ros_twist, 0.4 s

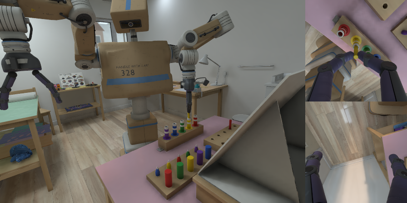R 397 -403 269, 0 0 -100, 0 100 0, 126, tips 0 -74 146, 0 74 147. L 328 178 140, -1 0 -100, 91 -42 -1, 5, tips 0 10 146, 0 -11 146. Base. Camera 940 -156 364, -94 25 -25, 27 96 -6

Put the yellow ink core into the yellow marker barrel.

right_twist: {linear: {x: 0.001, y: 0.000, z: -0.001}, angular: {x: 0.00, y: 0.00, z: 0.00}}
right_gripper: {position: 0.126}
right_thumb: {thumb_x: 0.000, thumb_y: 0.000, thumb_z: 0.000}
right_index: {index_x: 0.000, index_y: 0.000, index_z: 0.000}
left_twist: {linear: {x: 0.000, y: 0.002, z: -0.069}, angular: {x: 0.00, y: 0.00, z: 0.00}}
left_gripper: {position: 0.000}
left_thumb: {thumb_x: 0.000, thumb_y: 0.013, thumb_z: 0.006}
left_index: {index_x: 0.000, index_y: -0.022, index_z: 0.011}
cmd_vel: {linear: {x: 0.000, y: 0.000}, angular: {z: 0.000}}
